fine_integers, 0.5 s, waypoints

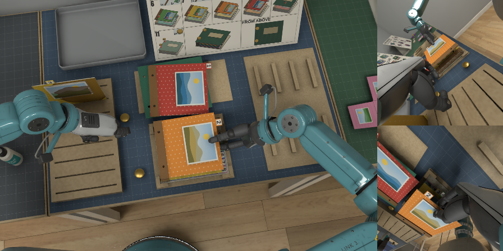R 432 -241 66, 1 98 -19, 0 -19 -98, 0, tips 14 40 123, 21 52 125, 3 53 125. L 469 21 89, 0 1 -100, -2 100 1, 23, tips 16 -20 106, 16 -74 107, 6 -44 74. Base. Camera 199 -143 979, 29 -4 -95, -14 -99 0
43181,-24140,6608,-17587,76,-65,0,1420,3995,12348,2110,5195,12532,268,5325,12454,46876,2064,8883,281,-31374,-82,2307,1610,-2050,10617,1646,-7360,10732,640,-4354,7369,0,0,0

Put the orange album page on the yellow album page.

43184,-24056,6422,-17820,288,196,0,2009,8002,9852,1814,2234,10674,517,3883,11636,46873,2068,8885,281,-31374,-79,2336,1604,-2047,10615,1619,-7362,10723,641,-4337,7338,1,1,0
